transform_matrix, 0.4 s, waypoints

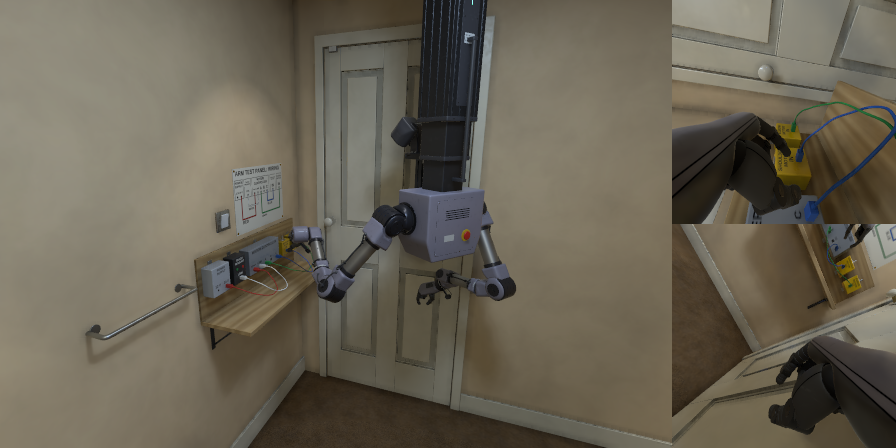R 300 -230 677, 38 -19 -90, 63 77 11, 15, tips 14 25 124, 22 67 126, 5 43 74, -11 40 66, -27 38 59. L 609 386 995, 67 29 -68, -59 77 -26, 24, tips 15 -20 124, 23 -73 126, 5 -44 71, -11 -40 63, -27 -38 58. Base. Camera -991 1017 1532, 85 -47 -24, -49 -87 0
right matrix: -0.677 0.628 0.384 0.300 0.609 0.771 -0.187 -0.230 -0.414 0.107 -0.904 0.677; gripper: 0.015; thumb: 0.014 0.025 0.124; index: 0.022 0.067 0.126; middle: 0.005 0.043 0.074; ring: -0.011 0.040 0.066; little: -0.027 0.038 0.059
left matrix: -0.449 -0.587 0.674 0.609 -0.571 0.768 0.289 0.386 -0.687 -0.255 -0.680 0.995; gripper: 0.024; thumb: 0.015 -0.020 0.124; index: 0.023 -0.073 0.126; middle: 0.005 -0.044 0.071; ring: -0.011 -0.040 0.063; little: -0.027 -0.038 0.058
base: 0.000 0.000 0.000

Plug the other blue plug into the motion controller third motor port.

right matrix: -0.676 0.628 0.385 0.300 0.609 0.771 -0.187 -0.230 -0.414 0.108 -0.904 0.677; index: 0.023 0.068 0.126
left matrix: -0.450 -0.588 0.673 0.572 -0.577 0.766 0.284 0.319 -0.682 -0.261 -0.683 1.015; thumb: 0.015 -0.019 0.124; middle: 0.005 -0.043 0.074; ring: -0.011 -0.040 0.066; little: -0.027 -0.038 0.059
